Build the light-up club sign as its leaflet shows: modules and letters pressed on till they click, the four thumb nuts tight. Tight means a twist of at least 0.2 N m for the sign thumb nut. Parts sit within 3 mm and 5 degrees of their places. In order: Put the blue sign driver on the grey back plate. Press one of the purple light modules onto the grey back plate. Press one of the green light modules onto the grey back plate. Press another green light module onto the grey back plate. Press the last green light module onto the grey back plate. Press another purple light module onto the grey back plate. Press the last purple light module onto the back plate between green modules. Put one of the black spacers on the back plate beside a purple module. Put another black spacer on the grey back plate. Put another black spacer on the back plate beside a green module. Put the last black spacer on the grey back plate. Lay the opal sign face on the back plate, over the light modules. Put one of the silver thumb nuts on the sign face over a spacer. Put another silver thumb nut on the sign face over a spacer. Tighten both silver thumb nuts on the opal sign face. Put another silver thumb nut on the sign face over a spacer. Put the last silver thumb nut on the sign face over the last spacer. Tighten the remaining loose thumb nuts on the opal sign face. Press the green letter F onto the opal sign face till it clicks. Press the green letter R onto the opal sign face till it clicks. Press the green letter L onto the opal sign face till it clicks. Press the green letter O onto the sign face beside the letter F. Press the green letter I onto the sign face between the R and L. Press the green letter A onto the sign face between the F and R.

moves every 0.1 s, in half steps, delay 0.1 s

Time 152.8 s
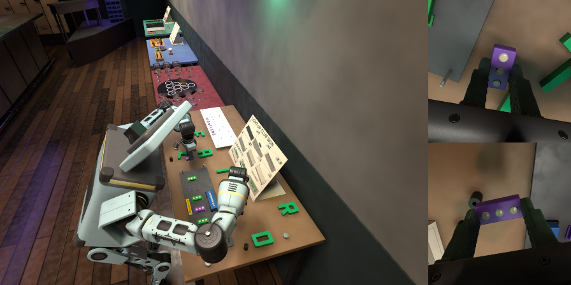C538 R510734421501600500413500450049e487682348 L453737506499600501449499586023e419691574

R431500518500486502500 L509494396500488500500
R439504520500488502500 L507496407498490500500
R453504519502492502500 L506496430498492500500
R470504514502494500500 L503498456
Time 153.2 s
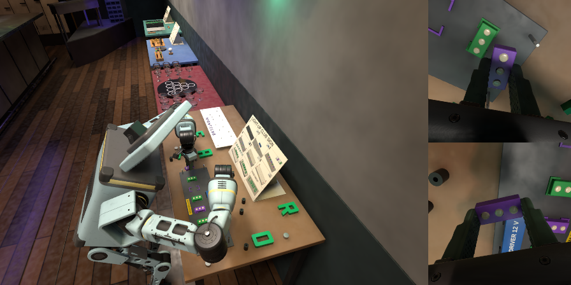C538 R497735425500600500418500443049e488681349 L454736486499600501443499582023e436689561

L502500482
hold
hold
hold
